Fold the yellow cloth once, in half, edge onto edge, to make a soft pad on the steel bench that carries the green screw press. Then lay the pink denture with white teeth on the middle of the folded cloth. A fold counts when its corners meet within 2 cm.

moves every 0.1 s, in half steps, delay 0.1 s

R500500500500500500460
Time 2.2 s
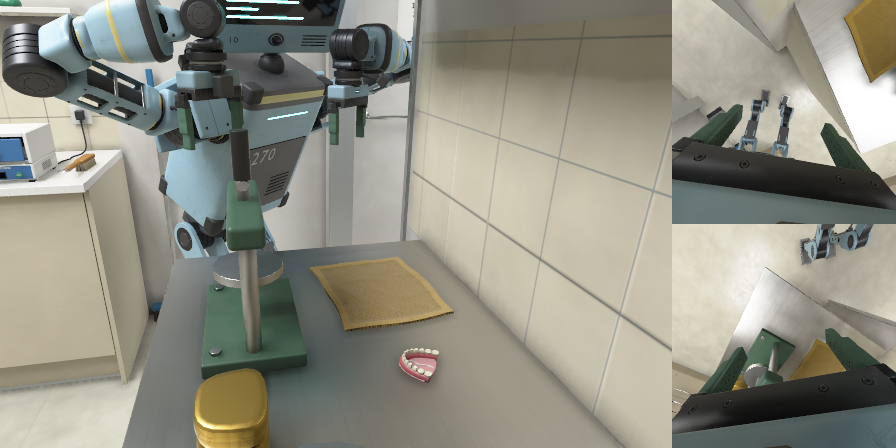C521 R442540466500600501554499584110e367503462 L507549529501600500445500416110e549506592

R498502499499504497460 L501500503
R495504496497512495460
R489508494497520491460e479528502 L504500508
R485514493498528487464e464528514 L507500513
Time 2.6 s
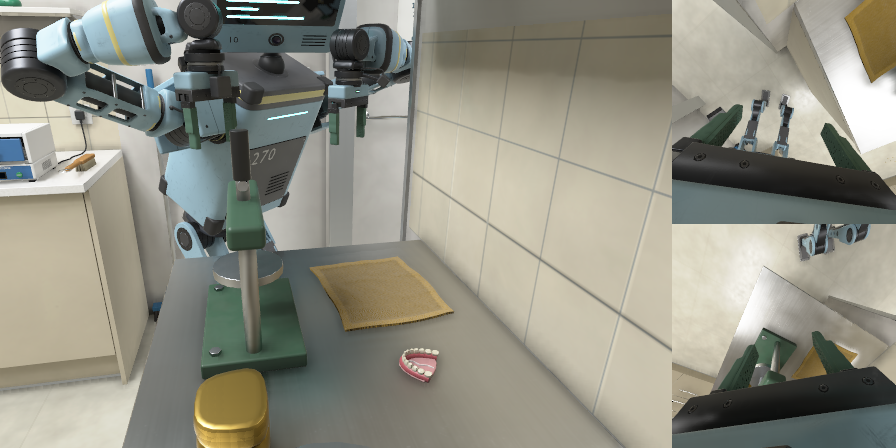C521 R442540465503600499559499581068e366505462 L507549530501600500445500416110e550506593

R485518493499532485500e461532517 L511500518
R489522494499532483500e461538517 L512500523
R495530494502530482500e462534520 L515500526
R502540494506530481500 L516500528
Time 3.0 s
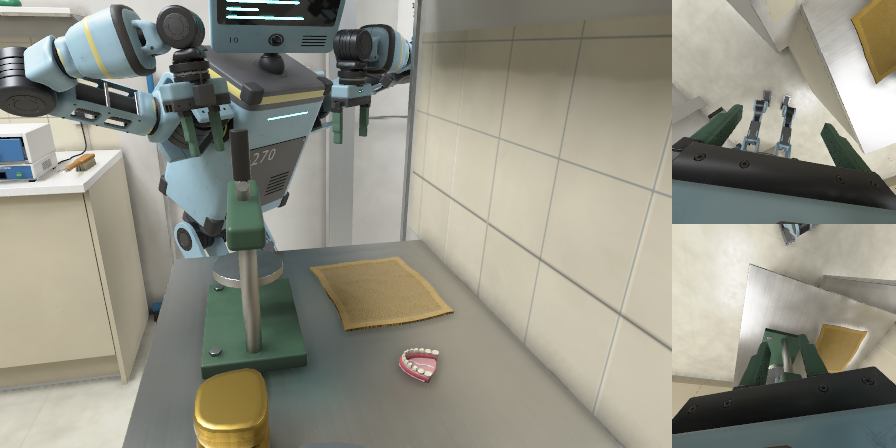C521 R439544464513599497574492567040e358512465 L509549533501600500445500416110e552506596

R514554496512528481500 L516500528
R529566501519522481500 L516500528
R553570506523516482500 L516500528
R574566511526512485500 L515500526
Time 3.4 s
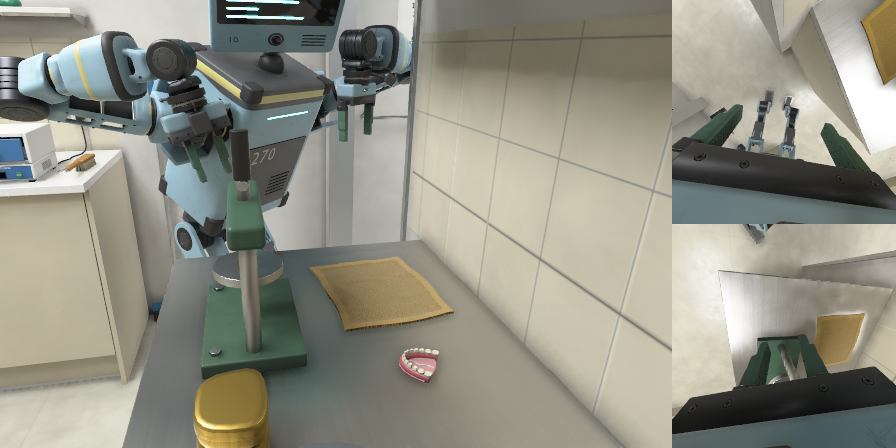C521 R444557464529596504584473548040e352516470 L513549540501600499445500416110e554507603

R582544511526514491500e564564424 L514500521
R582510507521520500500e585588411 L512500516
R576484505515526505500 L508500513
R565470502512530510500e629602425 L505500510
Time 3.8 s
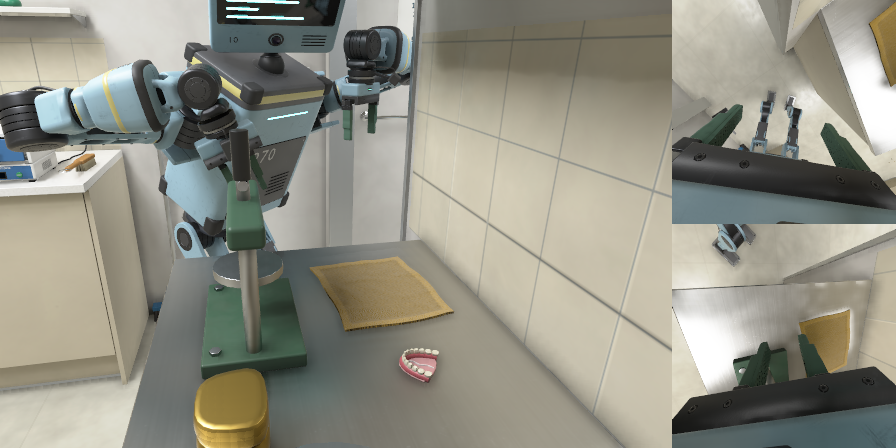C521 R460563466533593516588463531040e364528455 L516549544501600500445500416110e556508608

R557458499508532513500e631574443 L502500507
R554452496505532516500e635540457
R552450495505532518500e625508470
R550450493502532520500e611478481
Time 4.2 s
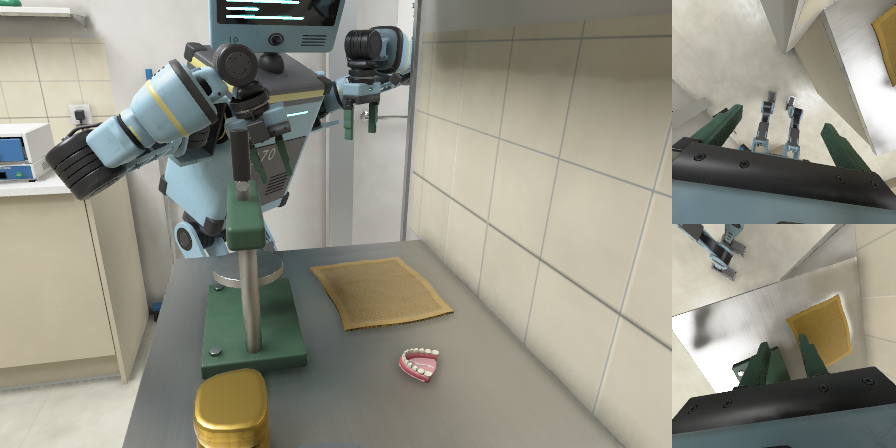C521 R471555465528595515595470511040e392544442 L516549545501600500445500416110e557508609

R549450490500532519500e593458490
R548456486500530521500e583450497
R549458484502528521500e570436503
R550466480501528523500e554422509
